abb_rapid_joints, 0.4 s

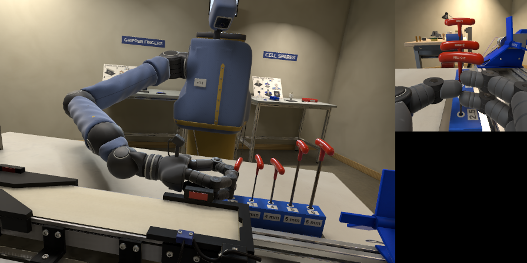R joints 68 26 -76 78 -21 41 155, 884 187 854, -10 99 -3, 99 9 -9, 0, tips 0 -10 159, 15 8 160, -15 8 159. Torso joints 499. Base. Camera 1396 182 1087, -95 -17 -25, -20 98 8
MoveAbsJ [68.0,26.1,-76.2,78.2,-21.4,41.4,155.4], vmax, fine, tool0;
g_MoveTo 0.0;
Set_thumb [0.0,-10.1,158.5];
Set_index [15.2,7.9,160.0];
Set_middle [-15.2,8.3,159.4];
Set_torso [499.0];
Set_base [0.0,0.0,0.0];

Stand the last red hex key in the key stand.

MoveAbsJ [67.4,25.9,-76.4,77.7,-21.3,41.7,154.5], vmax, fine, tool0;
Set_thumb [0.0,-7.1,156.5];
Set_index [15.2,6.4,159.3];
Set_middle [-15.2,6.5,158.6];
